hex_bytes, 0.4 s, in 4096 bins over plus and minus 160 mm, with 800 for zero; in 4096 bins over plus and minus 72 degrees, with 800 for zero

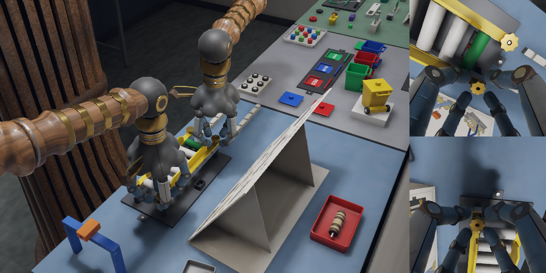R -126 744 690, 0 100 -1, -32 1 95, 37, tips 0 -29 178, 29 0 179, 0 28 179, -28 0 179. L 11 744 905, -1 100 0, -68 -1 73, 37, tips 0 28 179, 29 0 178, 0 -28 179, -28 0 179. Base. Camera 827, -2 63 77, 100 3 0

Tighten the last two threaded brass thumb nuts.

8007FE8008007FD2ABCF98008008008008008008008008008008008007FD7FA8048018002B2CF5800800800800800800800800800800800800800800800
